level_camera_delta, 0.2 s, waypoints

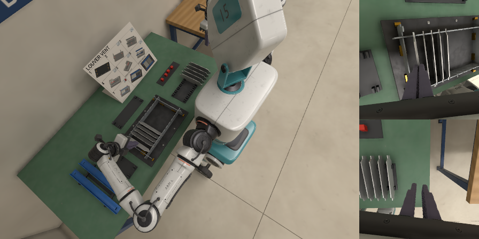R 127 777 857, 1 100 0, 68 0 74, 14. L -306 846 214, 22 91 35, 49 -42 77, 2. Base. Camera 929, -7 92 38, 100 7 0

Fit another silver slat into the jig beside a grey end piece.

L501503503500500499498 B500500500
